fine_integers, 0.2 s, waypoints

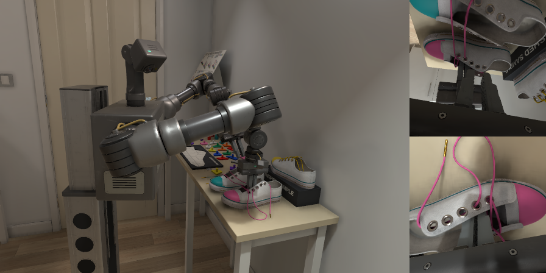R 483 10 61, 0 -3 -100, -97 -26 1, 3. L 458 133 165, 31 -51 -80, 93 34 14, 12. Base. Camera 228 -906 507, 7 97 -25, 100 -6 4
48348,1046,6123,24767,-18956,309,264,45762,13271,16458,15009,20378,-3255,1242,0,0,0

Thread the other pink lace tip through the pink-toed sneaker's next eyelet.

51299,1851,7114,24432,-17875,2165,0,44665,17083,19959,15870,20702,-5055,1242,5,0,1
